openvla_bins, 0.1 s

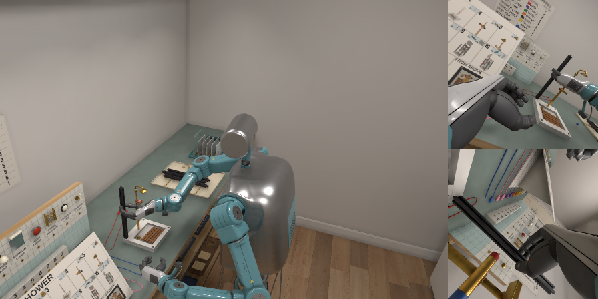R -447 261 1464, -95 -21 24, -32 45 -83, 9, tips 10 34 124, 20 59 125, 3 59 125. L -278 445 1321, -5 -21 98, 100 3 6, 31, tips 15 -23 125, 21 -70 125, 4 -70 125. Base. Camera 1125, 6 -89 -46

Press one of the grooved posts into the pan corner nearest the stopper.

128 127 128 128 128 128 0 128 128 128 128 128 128 128 128 128 128 128 128 128 128 128 83 128 128 128 128 128 128 128 128 128 128 128 128
